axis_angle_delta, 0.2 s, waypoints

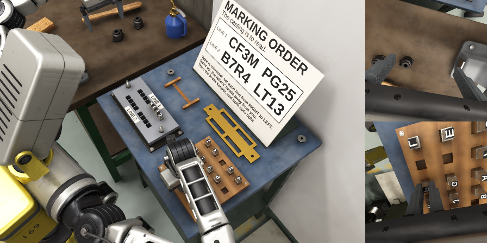R 289 -250 30, 0 0 -100, 97 -24 0, 12. L 518 323 164, 0 0 -100, -97 23 0, 110. Base. Camera 52 -487 912, 38 37 -85, 67 -74 -2

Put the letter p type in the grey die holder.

right position: 0.0 0.0 0.6; gripper: 0.0
base: 0.0 0.0 0.0
